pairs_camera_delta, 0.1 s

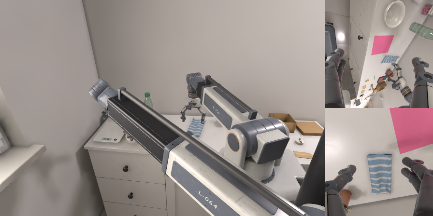R 175 68 1081, 5 88 46, -93 -13 35, 89, tips 0 -54 146, 12 52 146, -12 53 146. L -132 65 851, 33 51 79, -10 -82 57, 126, tips 0 75 145, 12 -74 147, -12 -74 147. Camera 1478, -5 -89 -46

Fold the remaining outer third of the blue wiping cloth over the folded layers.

R: position x=-1 y=-2 z=-3 rotation rx=-0.2 ry=+0.1 rz=+0.2 grip=+1 thumb thumb_x=+0 thumb_y=-2 thumb_z=+0 index index_x=+0 index_y=+2 index_z=+0 middle middle_x=+0 middle_y=+2 middle_z=+0 | L: position x=+0 y=+0 z=+0
